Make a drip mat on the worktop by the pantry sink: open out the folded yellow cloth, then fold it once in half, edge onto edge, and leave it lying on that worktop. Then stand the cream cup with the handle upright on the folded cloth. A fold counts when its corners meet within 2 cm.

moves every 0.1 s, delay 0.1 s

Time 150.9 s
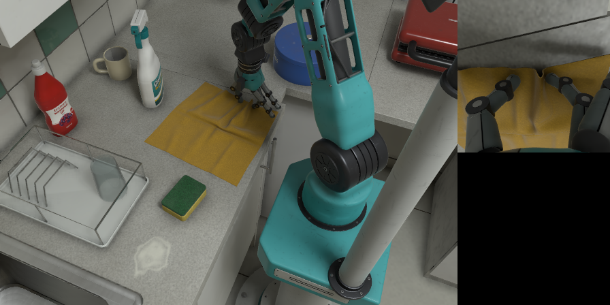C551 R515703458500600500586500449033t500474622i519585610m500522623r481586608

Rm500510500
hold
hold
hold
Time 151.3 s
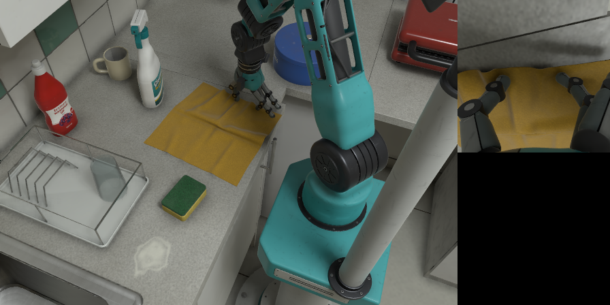C551 R515703458500600500586500449053t500465622i519585610m500533623r481586608

hold
R502491498500497500500
R505483494500493500500
R510485487500484500500i500502498
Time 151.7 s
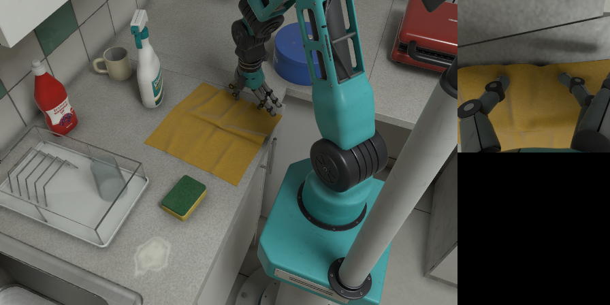C551 R516701457500600500588500452055t500464622i519585610m500534623r481586608

R514492482499477500500
R512497484499480500500
R506499493500490500500
R501500498
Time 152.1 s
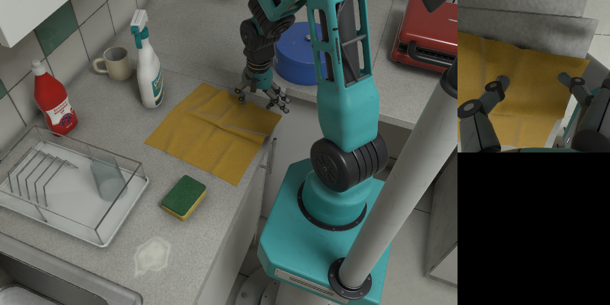C551 R520698451500600500597500477055t500464622i519585610m500534623r481586608

hold
R500500500500500500500
R503499497500495500500
R507499491500490500500
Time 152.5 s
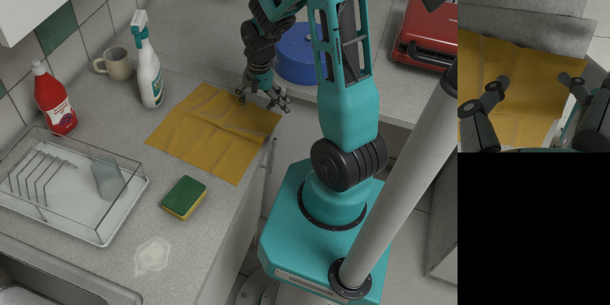C551 R521698451500600500598500479055t500464622i519585610m500534623r481586608

R506499491500491500500
hold
hold
R505506499500497500500
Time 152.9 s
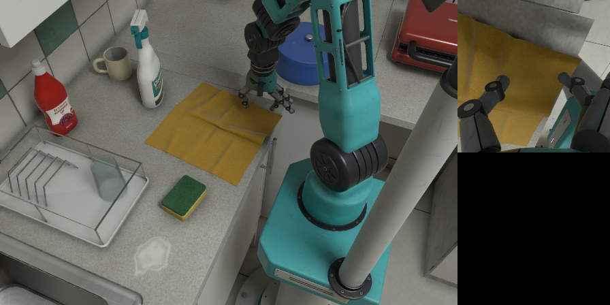C551 R523697449500600500599500488055t500464622i519585610m500534623r481586608

R509512498500495500500
R508512498500496499500
R505509499
R502505499
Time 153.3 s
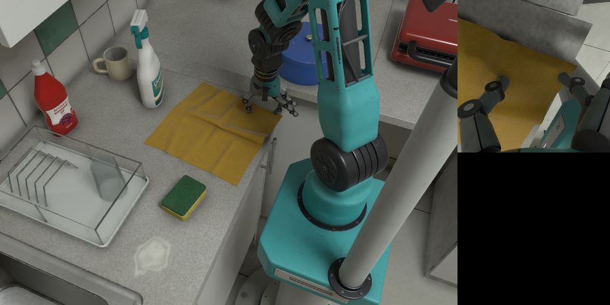C551 R525701448501600500600499494055t500464622i519585610m500534623r481586608

R501502500
hold
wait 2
R500501500
R500503500
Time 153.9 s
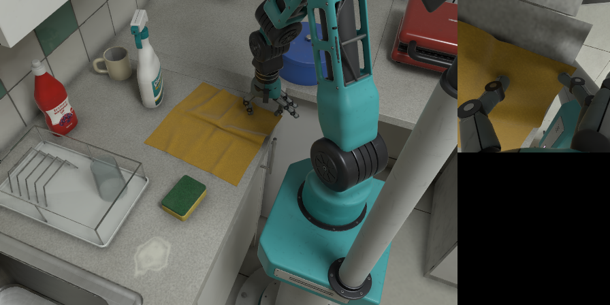C551 R526702448501600500600499494055t500464622i519585610m500534623r481586608

R500504500
R500504500
R500503500
R500500500
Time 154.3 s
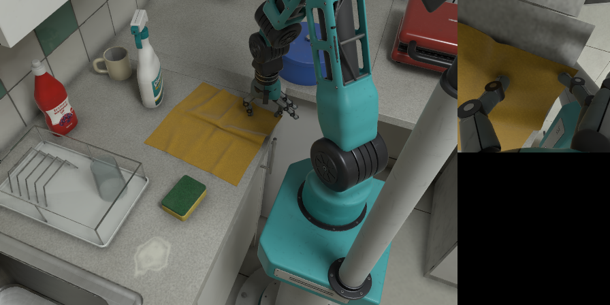C551 R526704448501600501600499494055t500464622i519585610m500534623r481586608

hold
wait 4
R500500499499499501500
R500501499499499502500
R500501500
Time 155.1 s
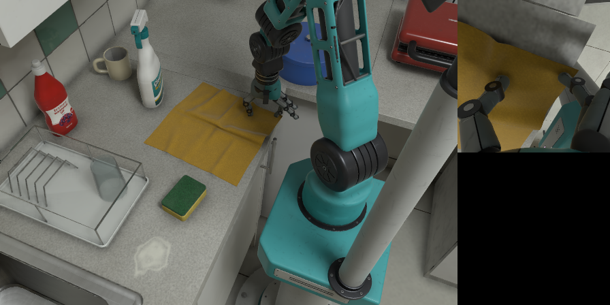C551 R526703448500600500600500494056t500464622i519585610m500534623r481586608

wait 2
Rm500489500
Rm500490501
Rm500490501
Rm500491501
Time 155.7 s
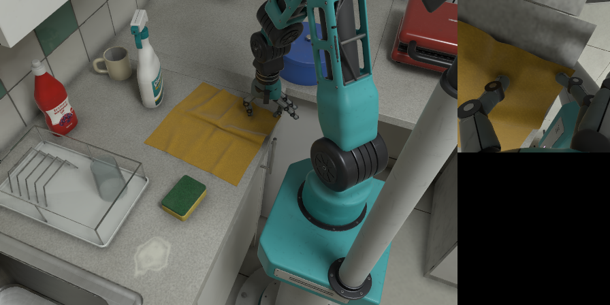C551 R526703448500600500600500494051t500464622i519585610m500530623r481586608

Rm500490500
Rm500490500
Rm500490499
hold
